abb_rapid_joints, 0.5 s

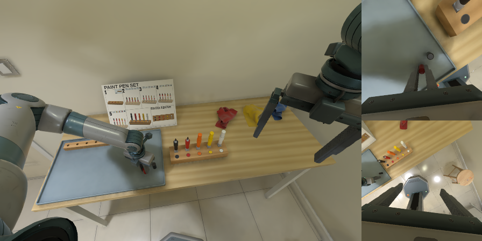R joints 100 47 -73 137 -67 101 -66, 394 -200 488, -1 0 -100, -34 -94 0, 128. L joints 70 47 -117 113 57 -59 -112, 445 264 38, 0 0 -100, -18 -98 0, 20. Torso joints 891. Base. Camera 133 15 814, 65 13 -75, 19 -98 0
T_ROB_R: MoveAbsJ [100.5,46.5,-73.5,136.9,-67.0,100.8,-66.3], vmax, fine, tool0;
T_ROB_R: g_MoveTo 128.0;
T_ROB_L: MoveAbsJ [70.3,47.1,-117.5,112.9,57.0,-59.0,-111.8], vmax, fine, tool0;
T_ROB_L: g_MoveTo 19.6;
Set_torso [891.0];
Set_base [0.0,0.0,0.0];

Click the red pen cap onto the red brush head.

T_ROB_R: MoveAbsJ [100.4,46.6,-73.5,136.9,-67.0,100.8,-66.4], vmax, fine, tool0;
T_ROB_L: MoveAbsJ [80.7,47.0,-114.9,120.4,66.9,-66.6,-110.6], vmax, fine, tool0;
T_ROB_L: g_MoveTo 0.0;
